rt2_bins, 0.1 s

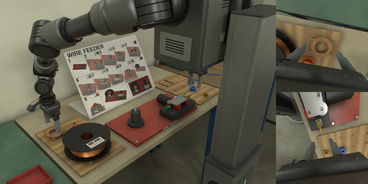R 295 -327 125, 0 0 -100, 100 -1 0, 46. L 574 373 57, 0 0 -100, 100 -3 0, 102. Base. Camera -414 755 731, 65 -61 -46, -69 -73 -1

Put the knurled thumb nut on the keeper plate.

0 128 110 126 128 128 128 147 128 128 128 128 128 128 19 128 128 128
